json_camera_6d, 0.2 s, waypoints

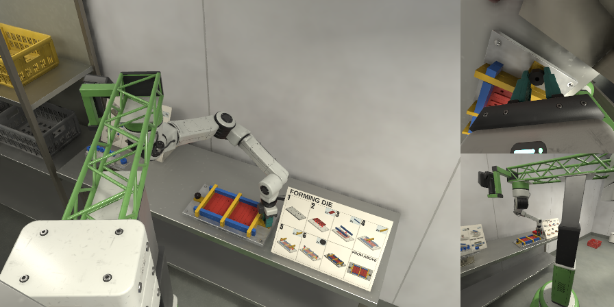R 165 301 1828, 1 76 65, 26 63 -73, 29. Base. Camera 1475, -1 -76 -65
{"arm": {"position": [0.165, 0.301, 1.828], "rotation": [0.964, -0.179, 0.195, 0.265, 0.628, -0.732], "gripper": 0.029}, "base": [0.000, 0.000, 0.000]}

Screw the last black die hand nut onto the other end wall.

{"arm": {"position": [0.166, 0.304, 1.830], "rotation": [0.969, -0.167, 0.181, 0.247, 0.631, -0.735], "gripper": 0.000}, "base": [0.000, 0.000, 0.000]}
